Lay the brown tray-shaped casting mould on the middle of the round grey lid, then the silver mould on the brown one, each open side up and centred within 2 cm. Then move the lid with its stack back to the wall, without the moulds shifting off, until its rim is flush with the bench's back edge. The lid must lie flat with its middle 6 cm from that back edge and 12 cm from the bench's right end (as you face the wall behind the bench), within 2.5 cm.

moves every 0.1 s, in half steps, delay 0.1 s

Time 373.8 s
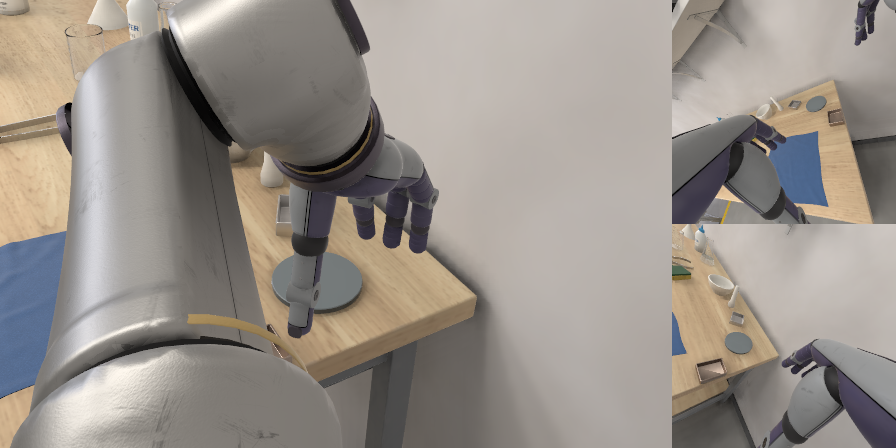C535 R505587356499600500548500587106t516488636i528615637m506616638r482616634 L412581364500600500452500412106t517512636i528385637m505384638r482384634

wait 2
Rr501490502
Rr504459498
Rr506431479
Rr505431459
Rr503458464
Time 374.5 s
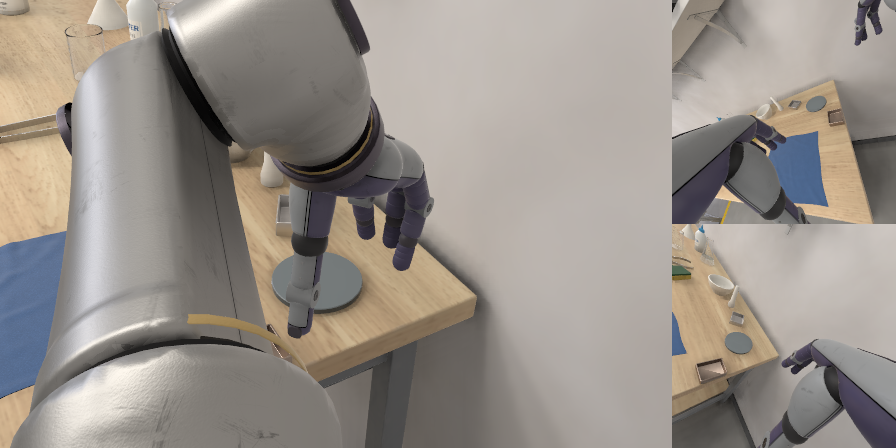C535 R505587356499600500548500587106t516488636i528615637m505616638r487561626 L412581364500600500452500412106t517512636i528385637m506384638r482384634

Rr501482473
Rr500494487
Rr500497492
R499502503
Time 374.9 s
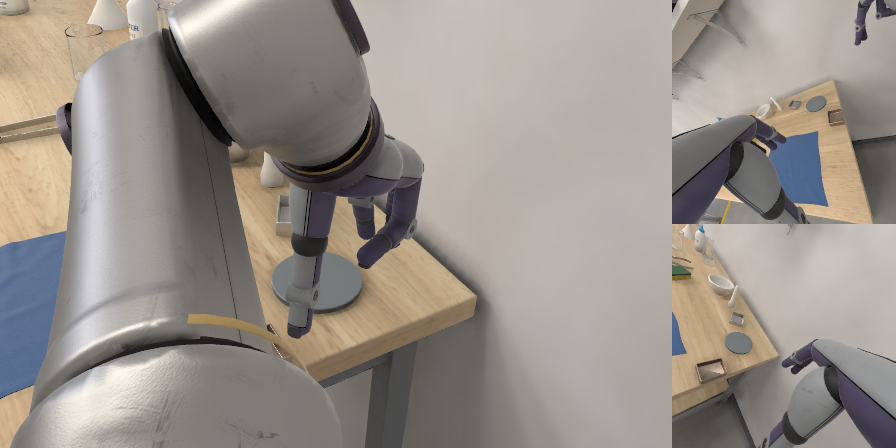C535 R505587356499600500548500587106t516488636i528615637m505616638r489531590 L412581364500600500452500412106t517512636i528385637m506384638r482384634

R497504504500502500500
R494508510500504500500
R489512517500506500500
R484518526500510500500t500501500m500499500
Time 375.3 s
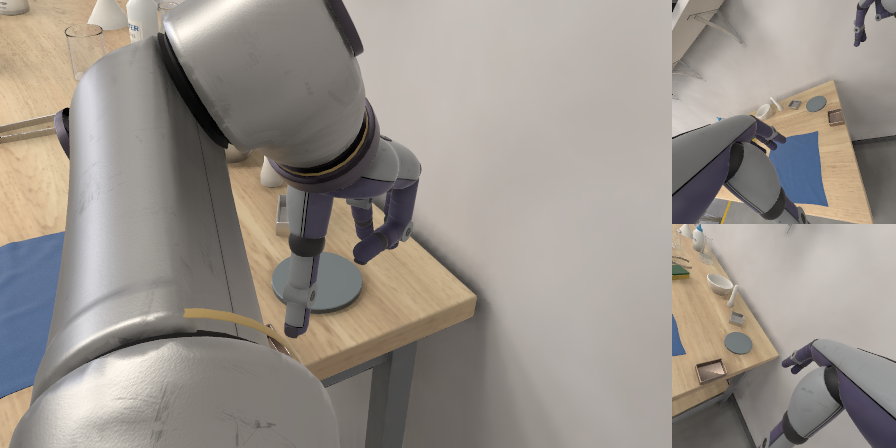C535 R504588358499600500550500586106t516488636i528615637m505616638r489531588 L412581364500600500452500412106t517512636i528385637m505384638r482384634

R480524531500512500500
R478532536500512500500t500505501i500497501m500497500
R474538538500514500500t500501501i500498501m500498500
R472542541500518500500
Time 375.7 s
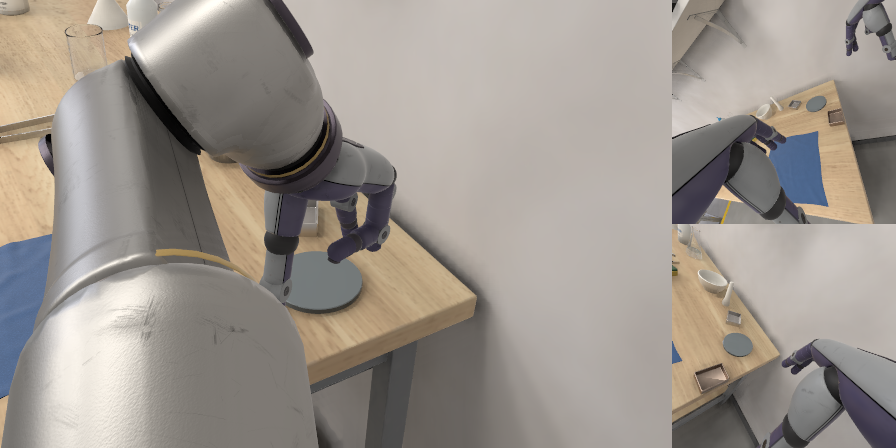C535 R499595366499600500559500581106t517491636i528613638m506614638r489531588 L412581364500600500452500412106t517512636i528385637m506384638r482384634

R472544546500520500500t500500501m500499500
R473548548500518500500i500499500
R470552551502520499500i500501500
R468556552502520499500t500503501i500499500m500498500
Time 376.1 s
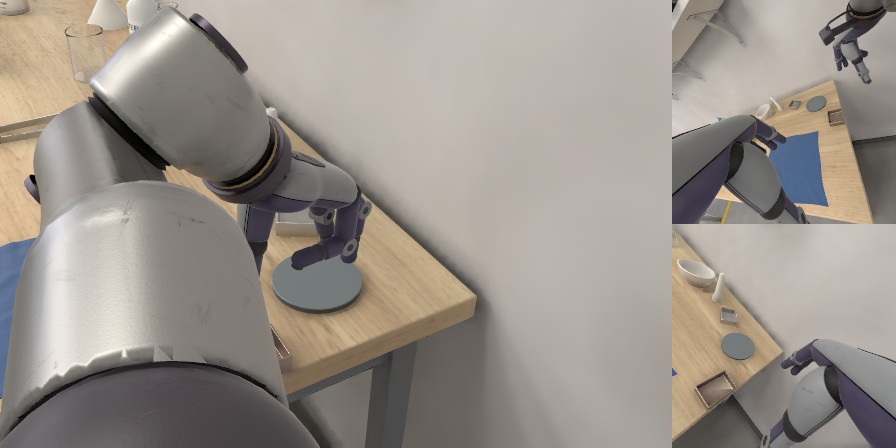C535 R493604375500600500569500572106t517490636i528612638m505613638r489531588 L412581364500600500452500412106t517512636i528385637m505384638r482384634

R467560550500520500500t500513503i500494502m500493501r500499496
R472560546500520500500t500501500i500499500m500499500r500500499
R476556541502520499500t500511502i500493501m500493500r500499498
R478556536500520500500t500494498i500502499m500501499r500500502
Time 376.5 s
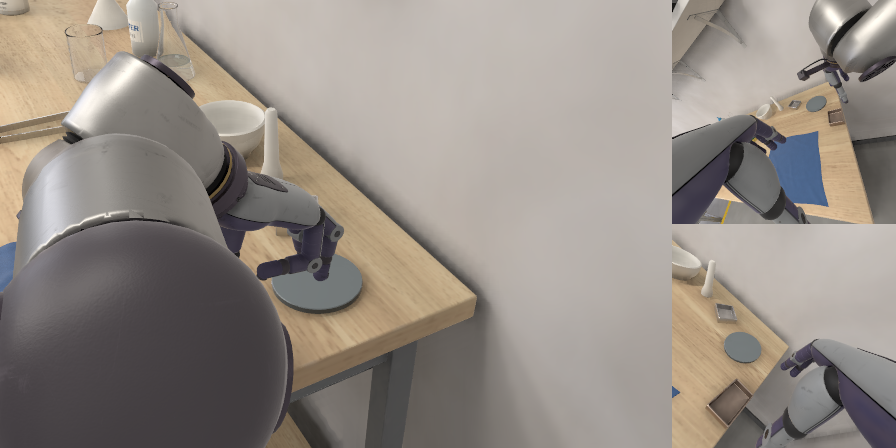C535 R486618387500600500581500559095t517497638i528609639m505609638r489530586 L412581364500600500452500412106t517512636i528385637m506384638r482384634

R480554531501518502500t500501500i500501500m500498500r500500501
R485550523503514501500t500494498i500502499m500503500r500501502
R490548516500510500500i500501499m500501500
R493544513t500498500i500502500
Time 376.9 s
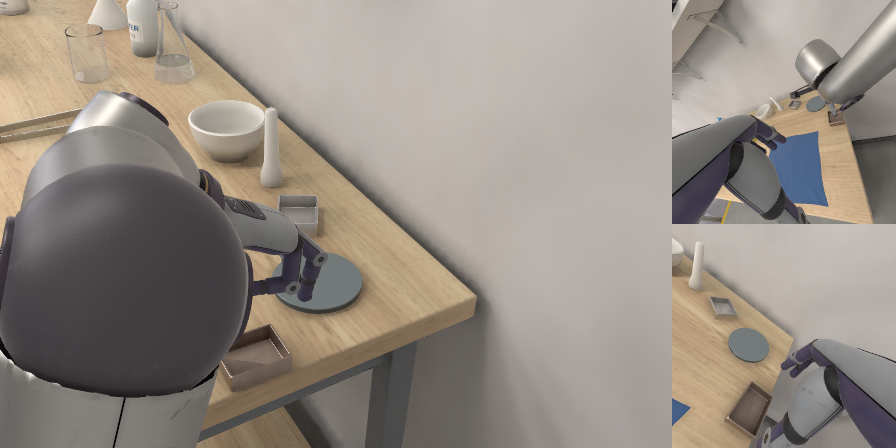C535 R483628392500600501586500550096t517496637i528609639m506608638r489531588 L412581364500600500452500412106t517512636i528385637m505384638r482384634

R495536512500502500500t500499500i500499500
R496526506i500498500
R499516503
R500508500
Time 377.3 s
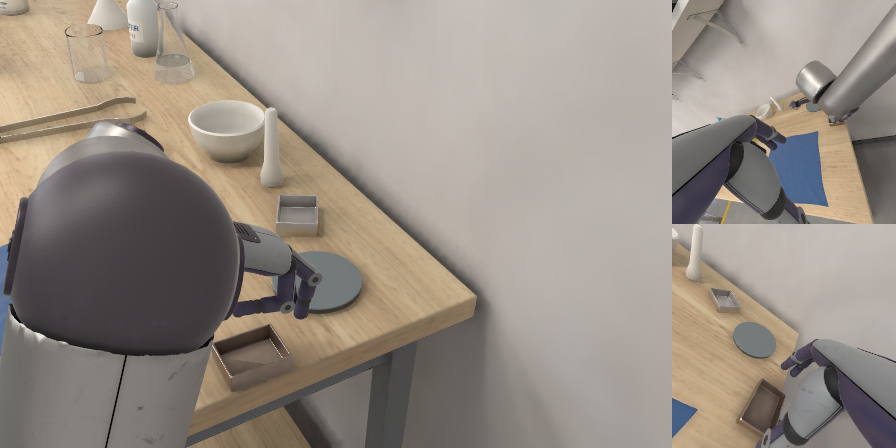C535 R482635393500600500587500549098t517495637i528608638m506609638r489531588 L412581364500600500452500412106t517512636i528385637m506384638r482384634

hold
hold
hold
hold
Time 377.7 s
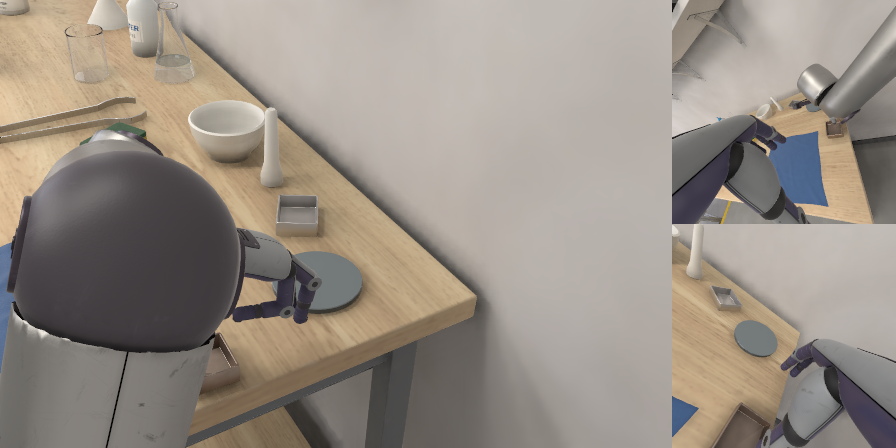C535 R482636393500600500587500549098t517494637i528608638m505609638r489531588 L412581364500600500452500412106t517512636i528385637m505384638r482384634

R497500499
R495500498
R489500497
R484500495
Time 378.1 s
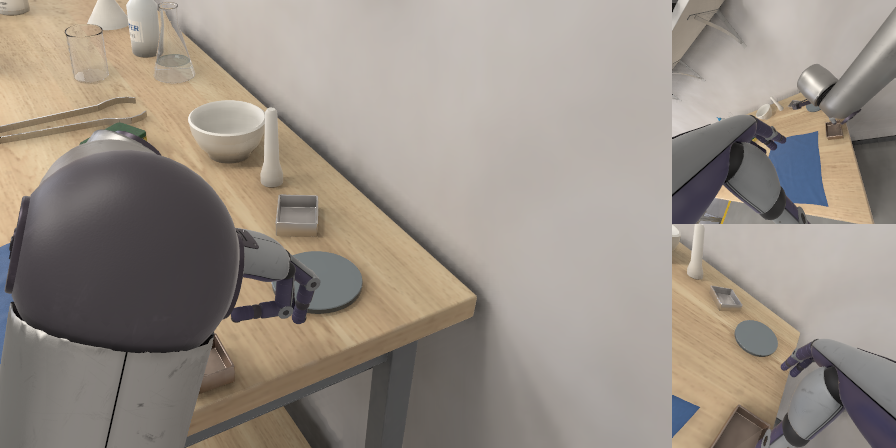C535 R481636393499600501587500549098t517494637i528608638m505609638r489531588 L412581364500600500452500412106t517512636i528385637m505384638r482384634

R477502494
R474502493
R470504490
R468506490
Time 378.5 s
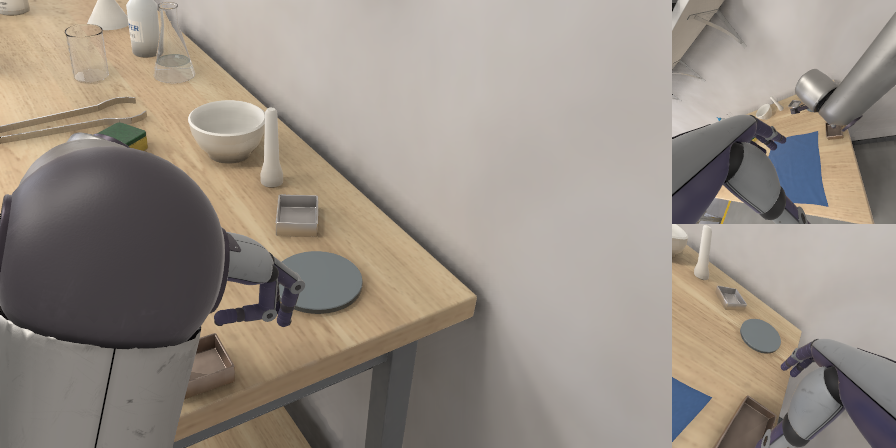C535 R475636391500600501587500549098t517494637i528608638m505609638r489531588 L412581364500600500452500412106t517512636i528385637m505384638r482384634

R465506489
R466508490
R477520494
R489530497
